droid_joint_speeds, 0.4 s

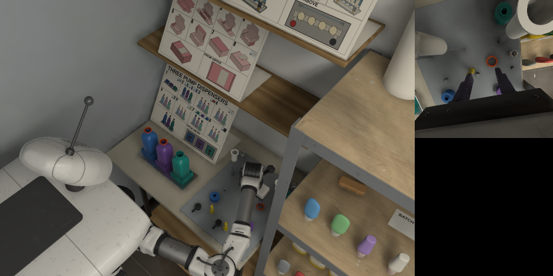R joints 81 88 -86 109 -95 85 -154, 705 -210 92, 19 0 -98, 4 -100 0, 50. Torso joints 592. Base. Camera 5 -603 1423, 46 43 -78, 67 -74 -1

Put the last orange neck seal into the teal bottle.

[0.01, -0.12, -0.16, -0.16, -0.16, -0.17, -0.10, 0.55, 0.000, 0.000, 0.000, 0.000]
